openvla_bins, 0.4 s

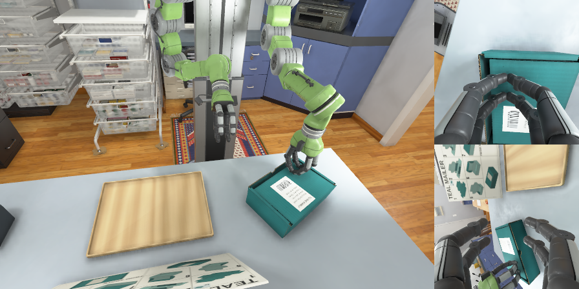R 25 -32 707, 8 97 -24, -12 25 96, 60, tips 19 -38 146, 18 38 147, -18 38 147, -18 -37 146. L 271 79 741, -5 75 66, 63 53 -57, 0, tips 18 6 146, 18 -5 146, -18 -5 146, -18 5 146. Base. Camera 1500, 5 -75 -65

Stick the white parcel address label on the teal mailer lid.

128 126 127 128 128 128 121 128 128 128 128 128 128 128 128 128 128 128 128 127 131 131 127 128 128 0 128 128 128 128 128 128 128 128 128 128 128 128 128 128 128
